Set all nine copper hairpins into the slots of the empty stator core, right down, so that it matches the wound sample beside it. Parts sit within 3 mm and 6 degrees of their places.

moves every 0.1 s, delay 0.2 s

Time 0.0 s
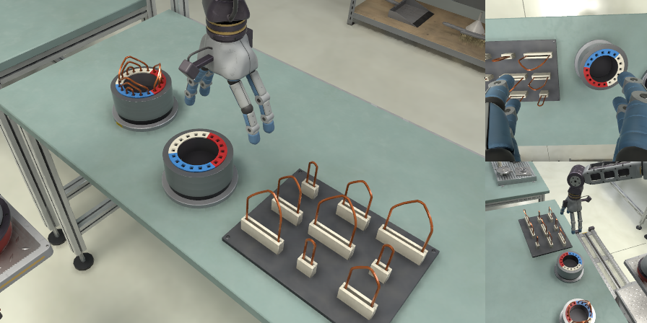C545 R494628408500600500425500566126t518426647i518574647m482574647r482426647e405537390

hold
Rt500504500i500496500m500496500r500504500
R501500500500501500500t500507500i500493500m500493500r500507500
R503500501500503500500t500510500i500490500m500490500r500510500
R505501501500504500500t500510500i500490500m500490500r500510500
R506501501500506500500t500508500i500490500m500490500r500510500
R508501501500508500500t500506500i500490500m500490500r500510500
R509502501500509500500t500505500i500489500m500489500r500511500
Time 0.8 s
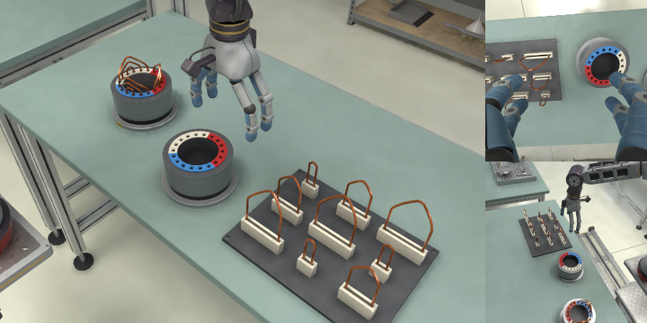C545 R495628408500600500428500569107t518439647i518561647m482561647r482439647e406537390

R511503502500510500500t500506500i500489500m500489500r500511500
R513504503500513500500t500507500i500489500m500489500r500511500
R515505504500515500500t500508500i500489500m500489500r500511500
R516505503500516500500t500508500i500489500m500489500r500511500
R516507503500516500500t500508500i500489500m500489500r500511500
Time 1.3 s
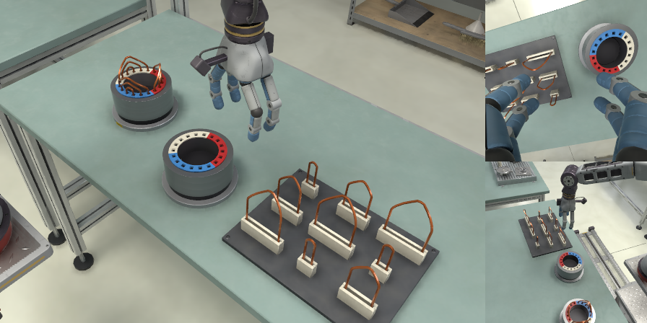C545 R501629410500600500443500582080t518449647i518545647m482545647r482455647e412539391

R517508503500517499500t500508500i500489500m500489500r500511500
R517509503500517499500t500508500i500488500m500488500r500512500
R517509504500517500500t500509500i500488500m500488500r500512500
R518510504500518500500t500510500i500494500m500494500r500506500
R517510504500518500500t500511500i500494500m500494500r500506500
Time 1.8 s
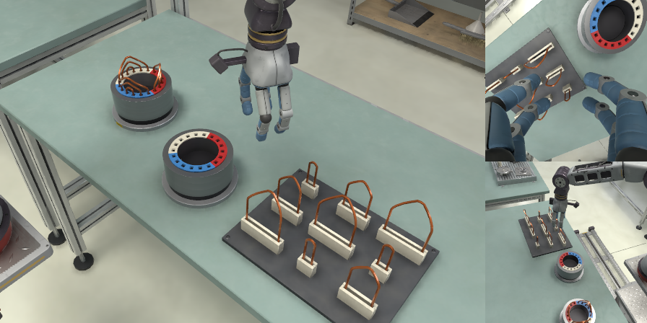C545 R510633411500600500472500596051t518462647i518528647m482528647r482472647e420543393

R517510503500517500500t500511500
R518511504500517500500t500502499i500496499m500496499r500504499
R517512504500518499500t500508497i500487495m500487495r500513495
R517513504500518499500t500503500i500500499m500500499r500500499
R517513504500517500500t500503499i500497499m500497499r500503499
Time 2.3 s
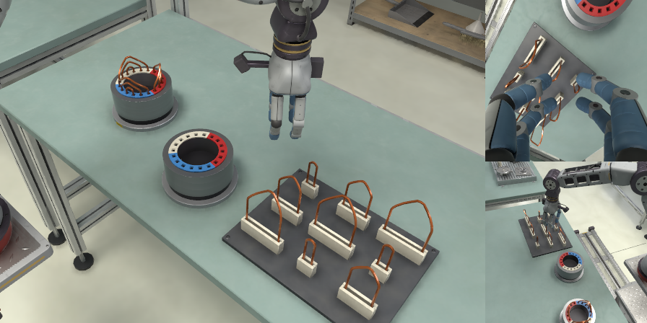C545 R520639414500600500505500600030t518474647i518520647m482520647r482480647e430550395

R518514504500517500500t500508498i500491497m500491497r500509497
R518514504500517499500t500501501i500504502m500504502r500496502
R518514503500517499500
R516514503500516500500i500509503m500509503r500491503
R514512502501514500500
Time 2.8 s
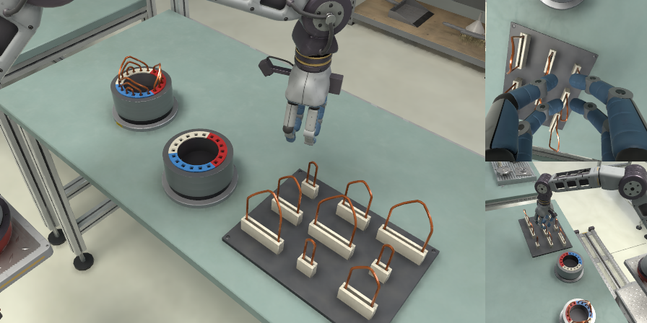C545 R529646416500600500537500593017t518481646i518514645m482514645r482486645e439557397

R513511502501513500500
R511510502500512499500
R510509502500510499500
R508507501500507500500
R507506501500506500500
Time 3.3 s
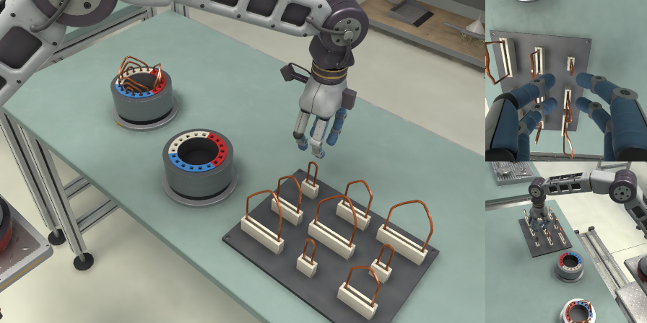C545 R536652417500600500557500582025t518479647i518520647m482520647r482480647e446564399

R504504501500505500500
R503502501
R502502500500501500500
R500501500
hold
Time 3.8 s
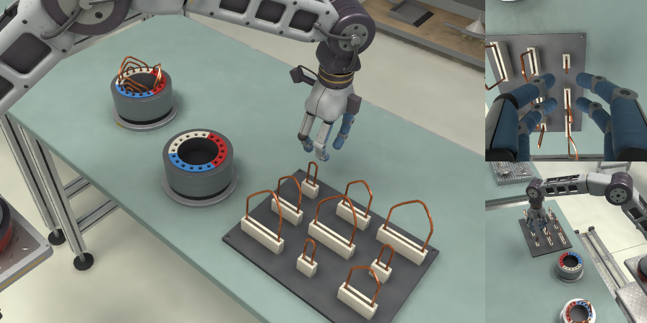C545 R539655418500600500565500576025t518479647i518521647m482521647r482479647e449568399

hold
Rt500501500i500499500m500499500r500501500
R501502500t500504500i500496500m500496500r500504500
R501504500t500508498i500490497m500490497r500510497
R501508500t500502500i500499500m500499500r500501500
R501511500i500500501m500500501r500500501
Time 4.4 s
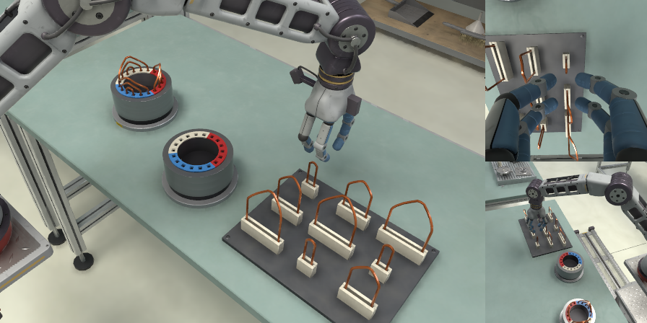C545 R539655418500600500566500575020t518482647i518518647m482518647r482482647e450568399

R500514500t500498501i500502501m500502501r500498501
R500514500
R501515500
R501515500
R501515499
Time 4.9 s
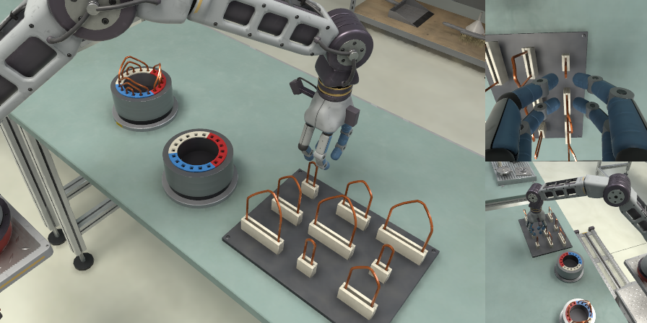C545 R539662418500600500566500575017t518483647i518516646m482516646r482484646e451570400

R500513499
R500509500
R501505500
R501503500
R500501500
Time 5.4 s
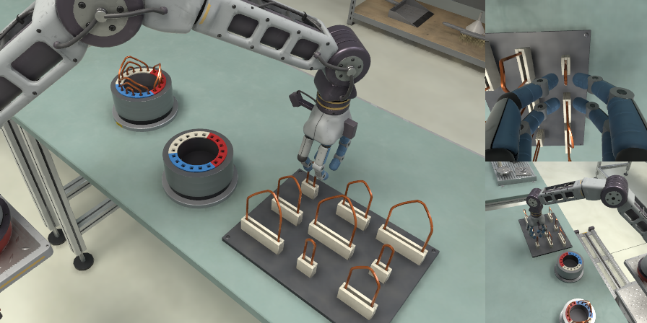C545 R540668417500600500566500575017t518483647i518516646m482516646r482484646e453572400

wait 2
Rt500502500i500499500m500499500r500501500
Rt500506500i500495500m500495500r500505500
hold
Rt500506500i500495500m500495500r500505500
Rt500506500i500495500m500495500r500505500
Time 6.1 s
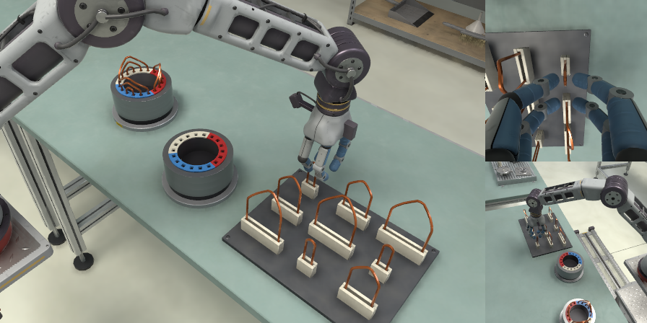C545 R540669417500600500566500575014t518485647i518515646m482515646r482485646e453572400

Rt500506500i500495500m500495500r500505500
Rt500505500i500495500m500495500r500505500
Rt500500499i500500499m500495500r500505500
Rt500508496i500490495m500492496r500508496
Rt500514493i500481491m500484491r500516491
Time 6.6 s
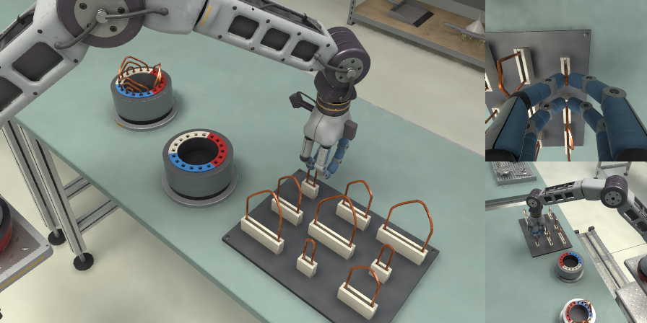C545 R540669417500600500566500575001t518493648i518510647m482508647r482492647e453572400

Rt500519490i500475487m500478486r500522486
hold
R500499500
Rm500479488r500521488
hold
hold
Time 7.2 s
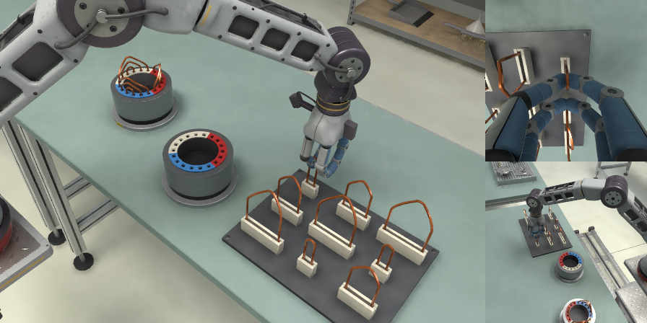C545 R540669417500600500566500575000t518496646i518505645m482505645r482495645e453572400

R500499500
R500498500
R500496500t500516491
R500495500t500509495i500488494m500488494r500512494
R500493500t500502499i500498499m500498499r500502499
R500491501t500501499i500500499m500500499r500500499
R500489501
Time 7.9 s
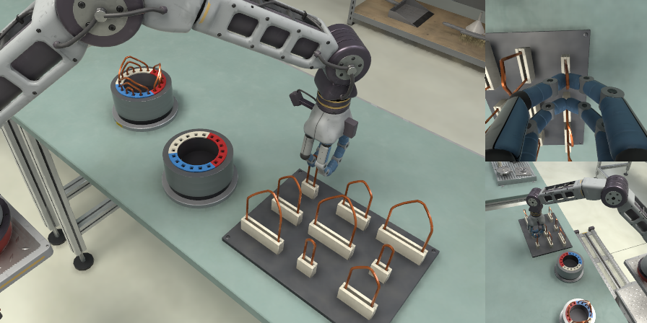C545 R540667417500600500566500575000t518495646i518505645m482505645r482495645e453572400

R500488500i500499499
R500488499
R500488500
R499488500i500498500
R497487500500501500500
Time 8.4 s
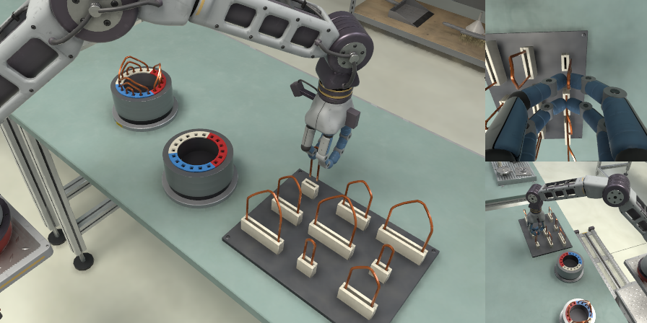C545 R540662418500600500566500575000t518494646i518508645m482507645r482493645e452570400

R496487501500502500500m500498500r500502500
R494487502500503500500i500497499r500503499
R491488502500504500500t500507496i500489495m500489495r500511495
R488488503500505500500t500513493i500481490m500480490r500520490
R486489504500506500500t500514493i500480489m500478488r500522488
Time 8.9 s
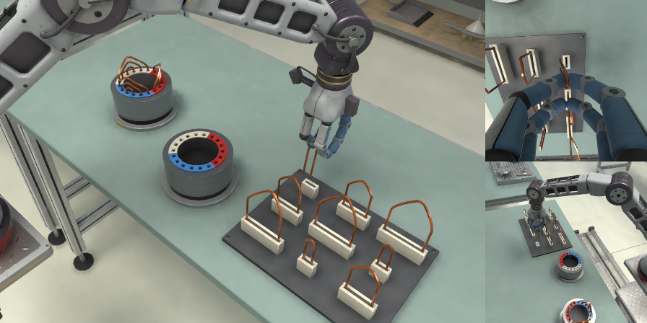C545 R538655418500600500568500574000t518495645i518507646m482507646r482493645e449567399

R484490504500506500500
R482492504500507500500t500516492
R480494505500508501500
R478495506500508501500t500517492i500479489
R477496506500509500500
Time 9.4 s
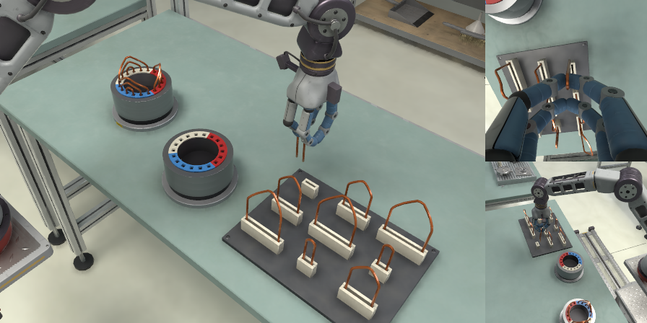C545 R530649420501600500575499566000t518495646i518505645m482505645r482495645e441559399

R478498505500509500500
R479500505500509500500t500513493i500483491m500483491r500517491
R479501506500509500500t500505497i500492497m500493497r500507497
R479501506500509500500t500501499i500499500m500499500r500501500
R478501506500508501500t500501498i500499499r500500499
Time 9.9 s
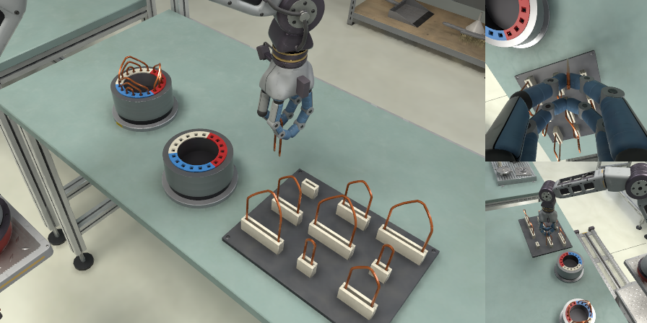C545 R518648422500600500585500552000t518496646i518506645m482505645r482495645e432552400

R478500506500508501500i500499499m500499499r500501499
R478500507500509500500
R478500507500509500500t500502499
R478499507500508500500m500498499
R479499506500508500500
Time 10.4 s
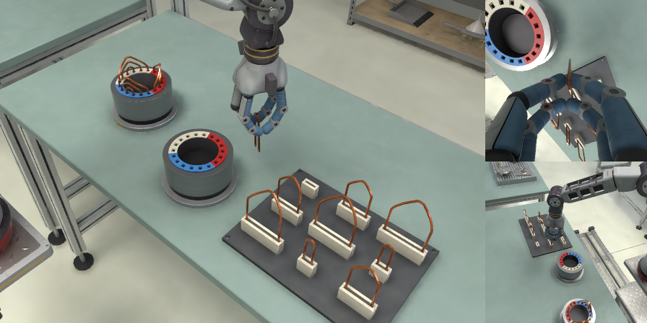C545 R506648426500600500593500538000t518494646i518507645m482507645r482493645e424547400

R481499505500508500500t500499500i500502501m500502501r500498501
R482500504500507501500t500500501i500500501m500500501r500500501
R485499503501506501500m500499501r500501501
R488499503501505500500i500498501m500498501r500502501
R490499502500504500500t500501499i500497499m500498499r500502499
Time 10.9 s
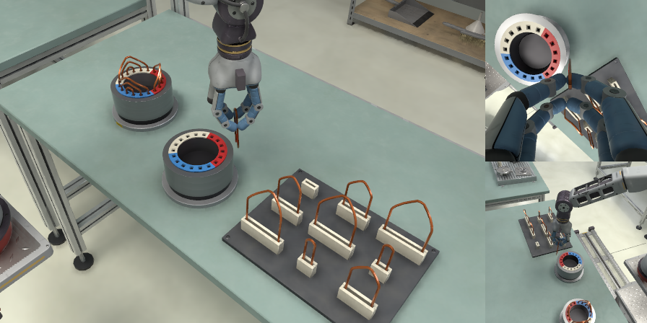C545 R495648429500600499597500524000t518493646i518508646m482508646r482492646e416542400

R492500502500503500500t500509496i500487494m500488494r500512494
R495501501500502500500t500515492i500479488m500479488r500521488
R496500501500501500500m500481490r500519490
Rt500506497i500491496m500491496r500508496
Rt500501499i500498499m500498499r500501499
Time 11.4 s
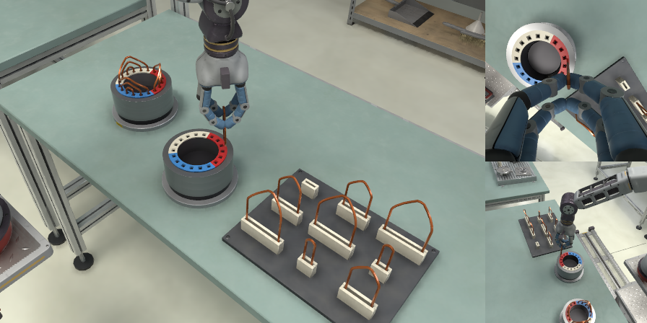C545 R490648430500600500599500517000t518495646i518506646m482506645r482495645e413541400

Rt500500499
Ri500498499m500498499
hold
hold
hold
